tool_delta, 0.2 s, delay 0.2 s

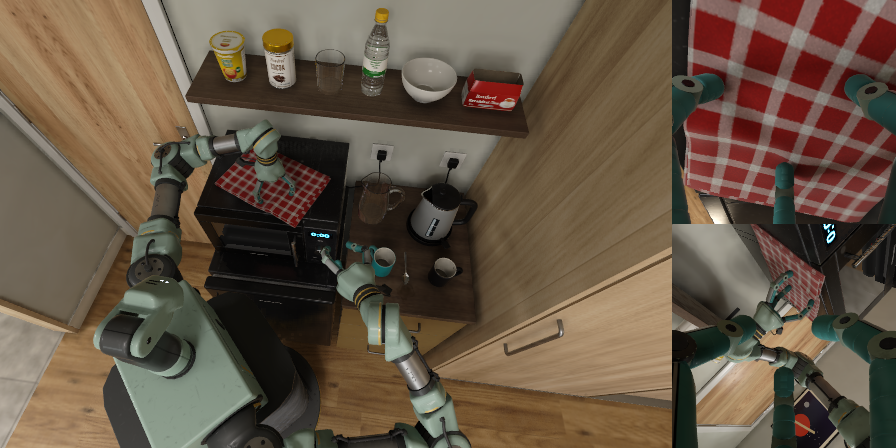R 32 760 366, -35 42 84, -81 31 -50, 49, tips 0 -33 147, 28 16 147, -28 16 147. L -178 905 669, -1 100 -1, -34 0 94, 100, tips 0 58 147, 50 -29 147, -50 -28 147. Camera 1173, 3 86 51, 100 -3 0

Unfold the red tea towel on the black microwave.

R502503515504494478501t500500500i500500500m500500500 L493494484499499500469t500484500i485508500m516508500
